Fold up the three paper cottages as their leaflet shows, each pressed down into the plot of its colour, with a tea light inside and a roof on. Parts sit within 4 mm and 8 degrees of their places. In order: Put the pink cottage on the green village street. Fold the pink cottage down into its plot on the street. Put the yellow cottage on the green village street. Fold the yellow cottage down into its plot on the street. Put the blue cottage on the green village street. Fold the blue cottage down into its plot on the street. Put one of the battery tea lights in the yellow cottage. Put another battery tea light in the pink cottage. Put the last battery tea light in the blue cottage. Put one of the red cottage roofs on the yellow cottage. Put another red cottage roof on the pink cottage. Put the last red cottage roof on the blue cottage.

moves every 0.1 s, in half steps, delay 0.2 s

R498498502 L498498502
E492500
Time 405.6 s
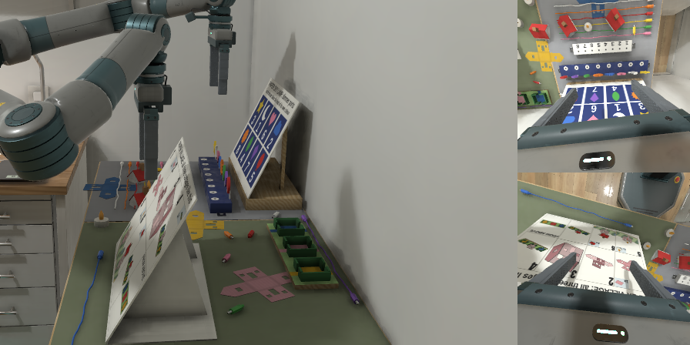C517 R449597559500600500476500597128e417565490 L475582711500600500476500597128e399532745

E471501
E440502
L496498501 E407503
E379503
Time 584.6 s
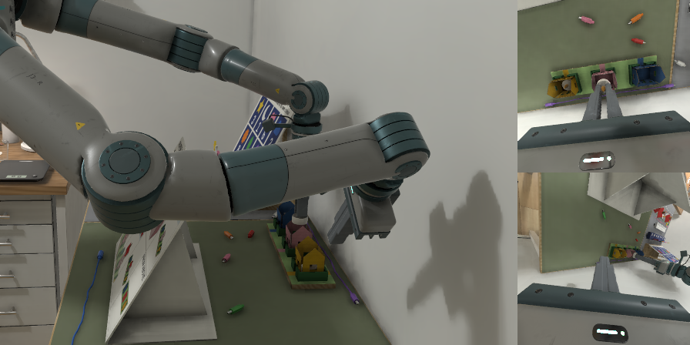C517 R537603492485576564483435574000e463562434 L531630591501600500487500599011e460543637

L496504500
L495510502
L497516503
L497522503
L497526501499500502500
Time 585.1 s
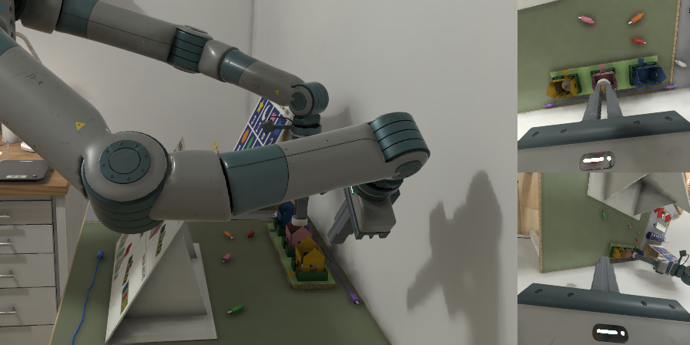C517 R537603492485576564483435574000e463562434 L531631591501600500487500599011e460544637

L497530501
L497530503
L497530503
L497530503
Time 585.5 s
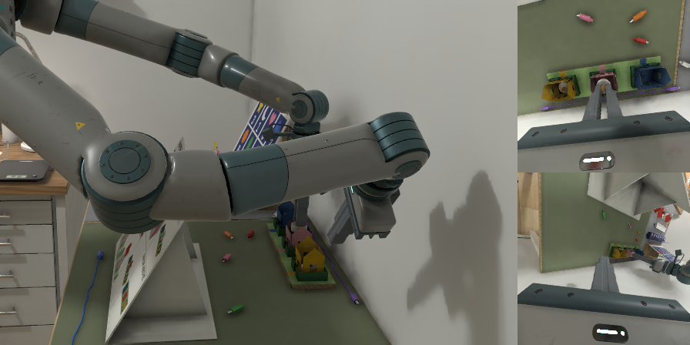C517 R537603492485576564483435574000e463562434 L531635591500600500487500599011e460546635

L497532503
L497530503
L497528503501500498500
L496524500
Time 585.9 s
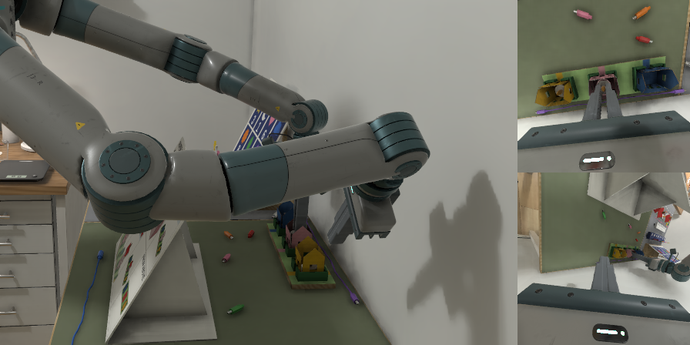C517 R537603492485576564483435574000e463562434 L531642591499600500487500599011e460549633

L496520500
L496514500
hold
hold
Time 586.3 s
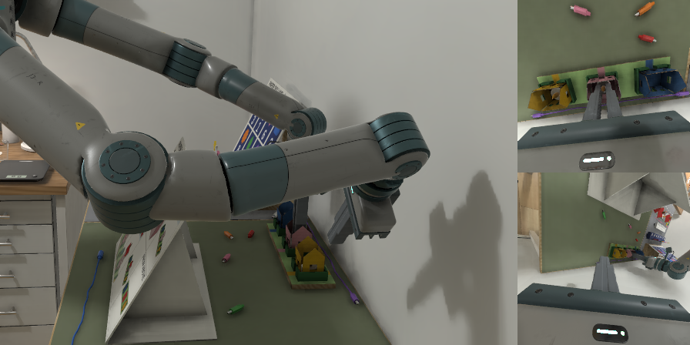C517 R537603492485576564483435574000e463562434 L531646591500600500487500599011e459551632

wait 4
L497498501
hold
L500500500
L500502500
L500504500
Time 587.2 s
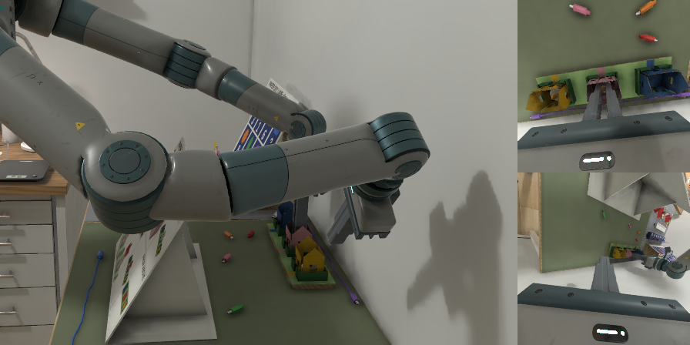C517 R537603492485576564483435574000e463562434 L531647591500600500487500599011e459552631

hold
L498502504
L498502504
hold
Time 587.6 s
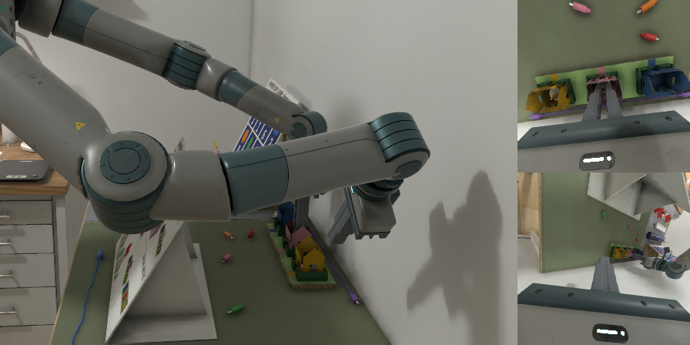C517 R537603492485576564483435574000e463562434 L531647591500600500487500599011e459552630

L497500501
hold
hold
L497498501
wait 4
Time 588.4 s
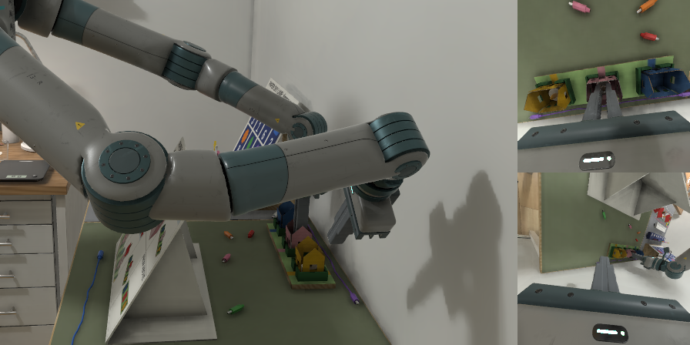C517 R537603492485576564483435574000e463562434 L531648591500600500487500599011e459553629

hold
L497498503500500500508
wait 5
L496494500
L496488500
L497482501
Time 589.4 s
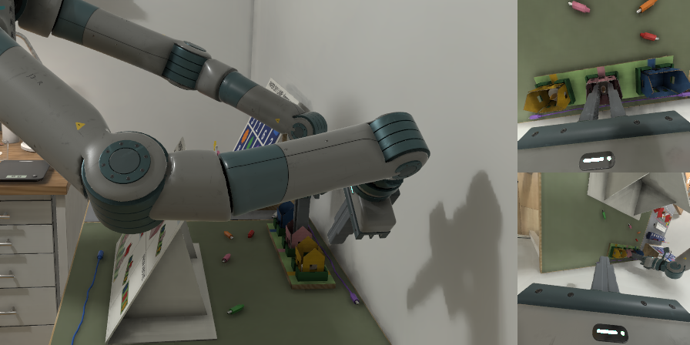C517 R537603492485576564483435574000e463562434 L531648591500600500487500599019e459553630

L497476501
L497468501
L496460500
L495452502
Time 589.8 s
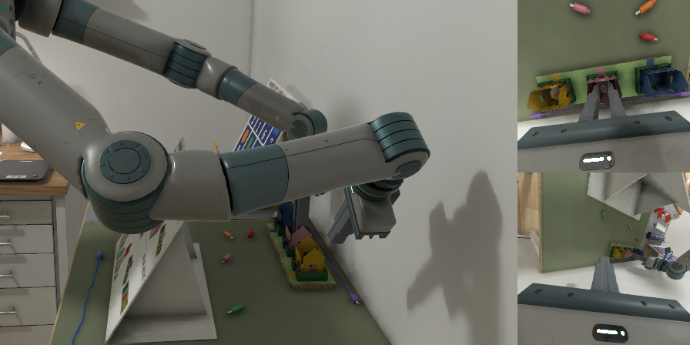C517 R537603492485576564483435574000e463562434 L531646591500600500487500599019e459552631

L497448503
L497442503
L498442504
L497448501
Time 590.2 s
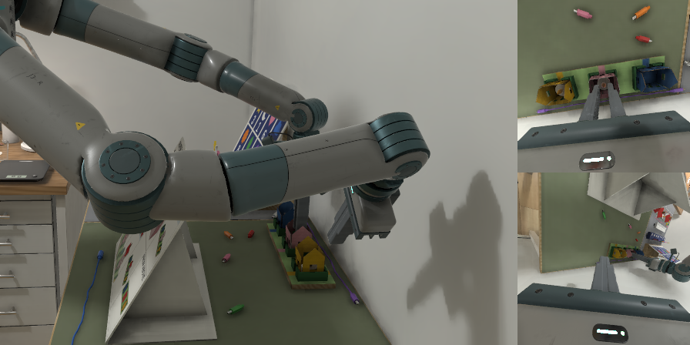C517 R537603492485576564483435574000e463562434 L531639591500600500487500599019e460548634

L499456502
L497472503
hold
hold
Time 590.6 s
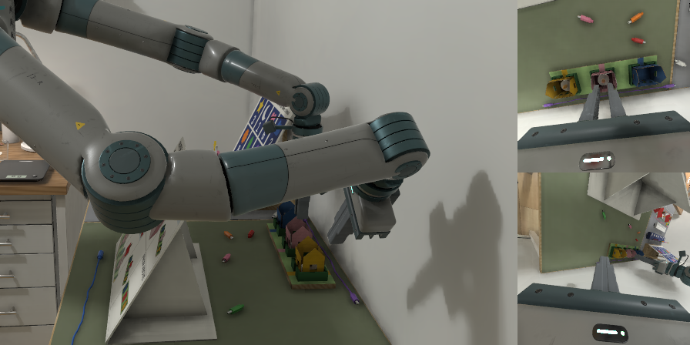C517 R537603492485576564483435574000e463562434 L531631591500600500487500599019e460543636

L497496501
hold
hold
L491494507
L480490515500500500504
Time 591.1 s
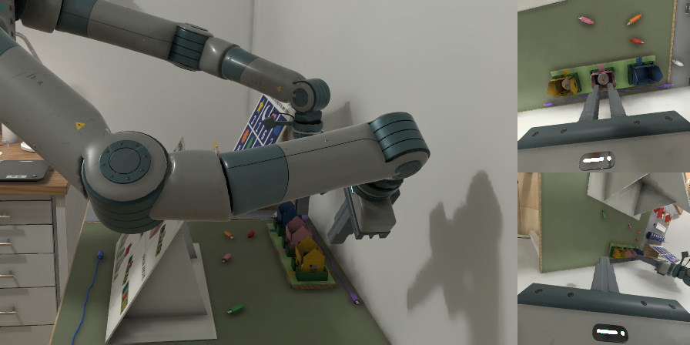C517 R537603492485576564483435574000e463562434 L531629592500600500487500599019e460542637

L468486530
L454482541
L442476554
L430472561
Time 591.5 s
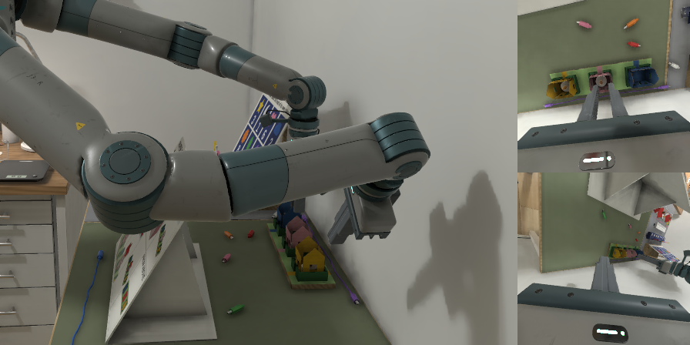C517 R537603492485576564483434574000e463562434 L528628594500600500487500599023e459542640

L424472565
L421474568500500500503
L422480571
L421486573499500502497
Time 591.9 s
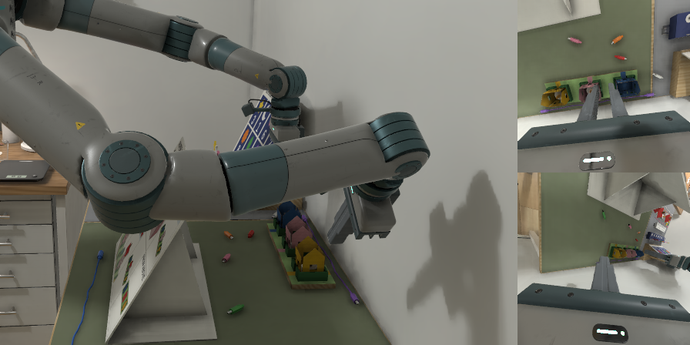C517 R537603492485576564483434574000e463562434 L518624604501600500487500599024e453540655

L420490575
L421494573
L421494573
L421494573
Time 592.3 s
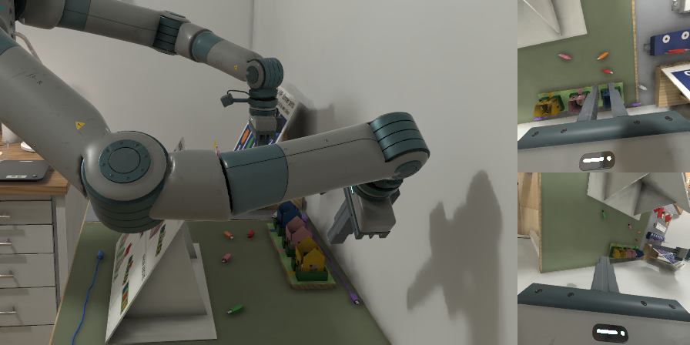C517 R537603492485576564483434574000e463562434 L505621615501600500487500599023e444538670

L419494572
L419496572
L419498572
L421498573500500500505
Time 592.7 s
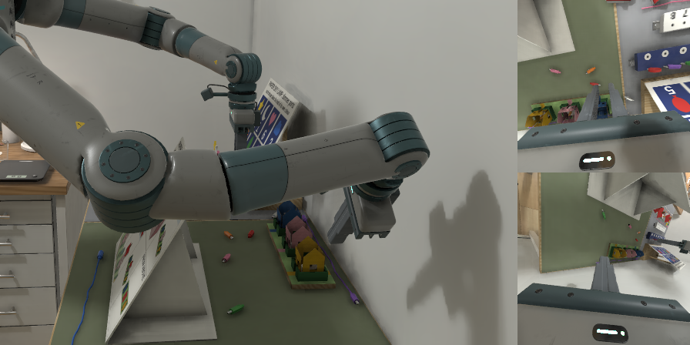C517 R537602492485576564483435574000e463562434 L493621627501600500487500599023e432536682

L423500574
L425502572499500502497
L424504572
L423504574
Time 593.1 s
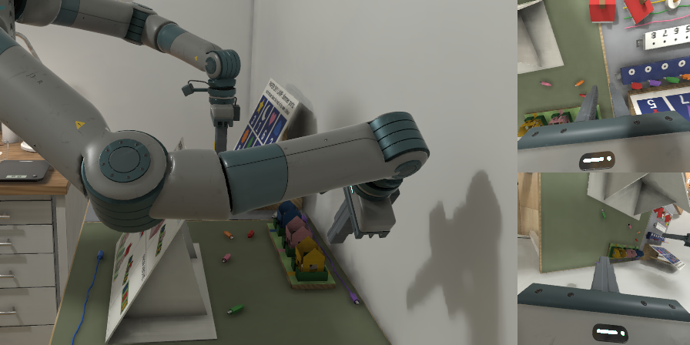C517 R536602492485576564483435574000e463562435 L480621639501600500487500599027e419535693

L423506574
L423508574
L423508574
L423508574500500500505
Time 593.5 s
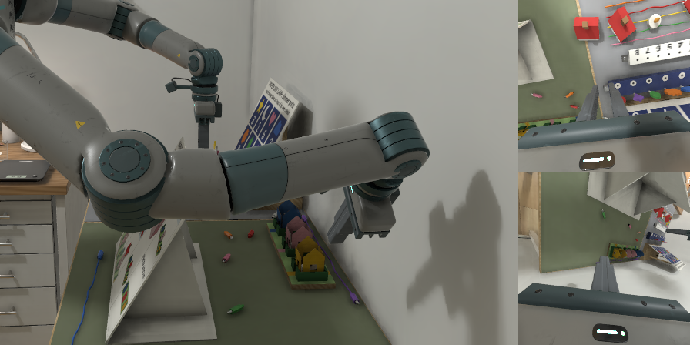C517 R537602493485576564483435574000e463562435 L470622649500600500487500599025e404533701

L424506576
L422506575500500500497
L422508575
L420508575
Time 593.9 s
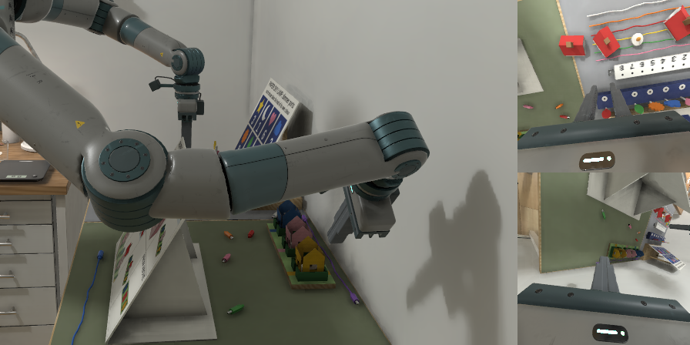C517 R536602493485576564483435574000e463562435 L456623663500600499487501599030e389530706

L423508574
L424508572
L428514567
L428524561
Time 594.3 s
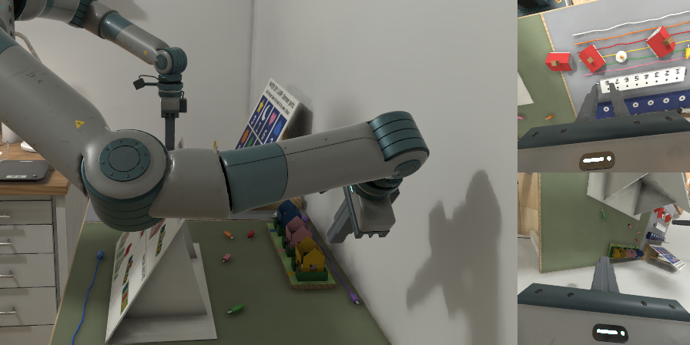C517 R536602493485576564483435574000e463562435 L444625675500600499487501599027e373527710

L434542552
L443558541
L458566528
L469568517
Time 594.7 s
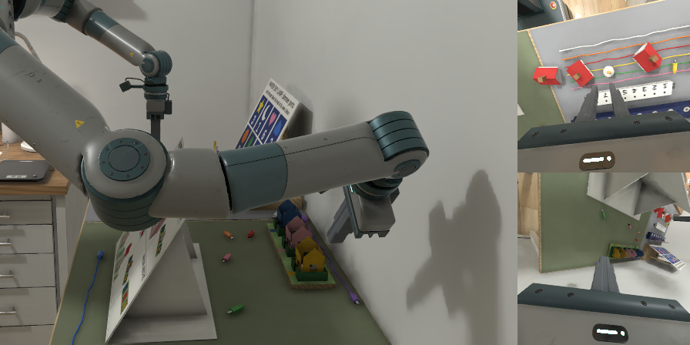C517 R536602493485576564483435574000e463562435 L433630685500600499487501599027e361523711

L483556510
L490542502
L494524498
hold
